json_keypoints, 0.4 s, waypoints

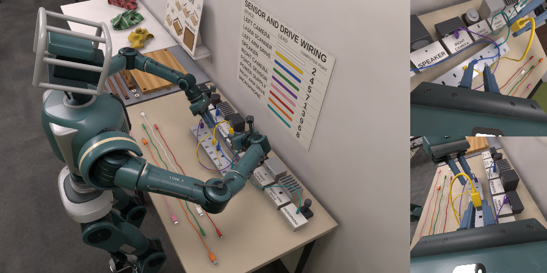R 551 -81 185, -2 86 -50, 100 1 -2, 16. L 519 45 162, 26 -58 -77, -72 -65 25, 22. Base. Camera -12 -936 1167, 33 64 -70, 89 -46 0
{"right": {"points": [553.2, -184.3, 245.7, 533.1, -80.7, 185.7, 569.2, -80.4, 185.1]}, "left": {"points": [488.2, 114.9, 255.2, 504.0, 31.7, 167.6, 534.1, 59.0, 157.1]}, "base": [0.0, 0.0, 0.000]}

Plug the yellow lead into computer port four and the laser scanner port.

{"right": {"points": [547.6, -130.1, 245.5, 535.9, -26.7, 184.9, 555.9, -26.5, 184.7]}, "left": {"points": [454.2, 88.0, 293.0, 501.5, 10.4, 211.9, 511.2, 46.8, 193.5]}}
